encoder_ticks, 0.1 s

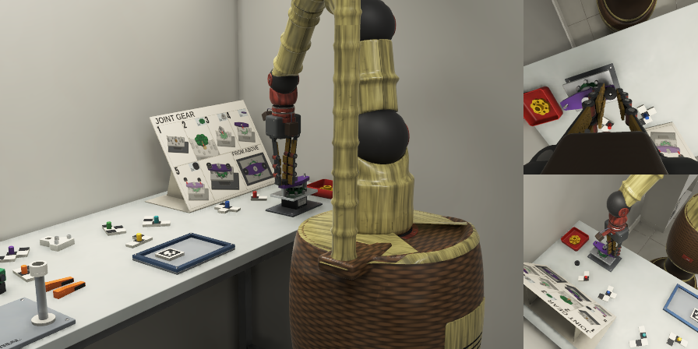R joints 30 14 33 90 1 42 161, 518 -282 104, 1 0 -100, 21 98 0, 23. Torso joints 244. Camera -708 1163 599, 65 -72 -25, -74 -67 -1
2393,2211,2425,3075,2054,2524,3881,23,244

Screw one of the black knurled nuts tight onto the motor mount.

2395,2211,2425,3075,2054,2525,3954,34,244
